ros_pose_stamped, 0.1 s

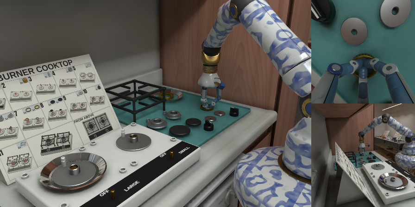R 525 -284 20, 0 -1 -100, 84 54 0, 3, tips 0 -10 147, 8 5 146, -8 5 146. Base. Camera -45 715 472, 61 -71 -36, -76 -65 -2
pose: {position: {x: 0.5255, y: -0.2837, z: 0.0200}, orientation: {x: 0.480, y: 0.877, z: -0.001, w: 0.003}}
gripper: {position: 0.0029}
thumb: {thumb_x: 0.0000, thumb_y: -0.0097, thumb_z: 0.1467}
index: {index_x: 0.0080, index_y: 0.0046, index_z: 0.1464}
middle: {middle_x: -0.0082, middle_y: 0.0047, middle_z: 0.1464}
base: {forward: 0.0000, left: 0.0000, turn_left: 0.000}

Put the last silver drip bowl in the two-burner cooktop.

pose: {position: {x: 0.5317, y: -0.2824, z: 0.0357}, orientation: {x: 0.480, y: 0.877, z: -0.002, w: 0.003}}
gripper: {position: 0.0037}
thumb: {thumb_x: 0.0000, thumb_y: -0.0100, thumb_z: 0.1463}
index: {index_x: 0.0086, index_y: 0.0049, index_z: 0.1466}
middle: {middle_x: -0.0083, middle_y: 0.0046, middle_z: 0.1465}
base: {forward: -0.0001, left: -0.0002, turn_left: 0.000}
